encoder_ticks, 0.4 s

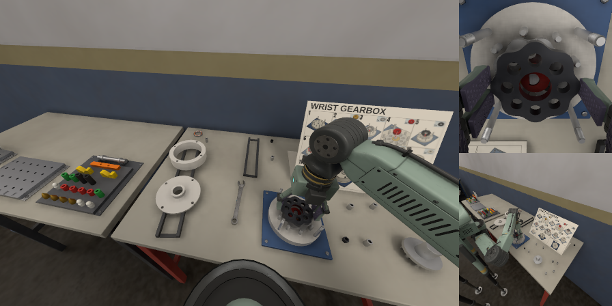R joints 96 101 -66 136 115 -99 -136, 496 -127 72, 0 0 -100, -1 100 0, 88. Torso joints 611. Base. Head 12 42. Camera 238 17 487, 73 15 -67, 21 -98 0
3138,3192,1303,3601,3356,927,503,88,611,0,0,2048,2185,2527

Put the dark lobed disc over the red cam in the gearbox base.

3140,3186,1294,3608,3346,931,510,75,611,0,0,2048,2186,2527
